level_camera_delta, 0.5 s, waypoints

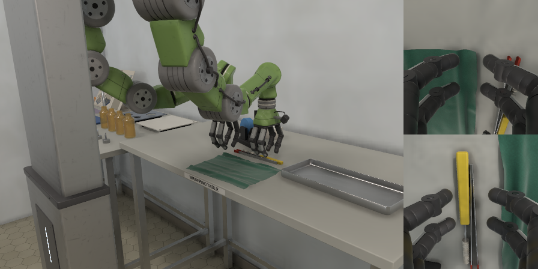R 208 401 1201, 1 100 0, -78 0 -62, 38, tips 18 -27 147, 18 27 147, -18 27 146, -18 -27 147. L 70 393 1270, 1 100 0, 74 -1 67, 24, tips 18 20 147, 18 -20 147, -18 -20 147, -18 20 147. Base. Camera 1321, -1 27 96, 100 4 0

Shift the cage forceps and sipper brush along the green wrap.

R495515511500500500501t500500500i500500500m500500500r500500500 L494501503500499501501t500500500i500500500m500500500r500500500 B500500500
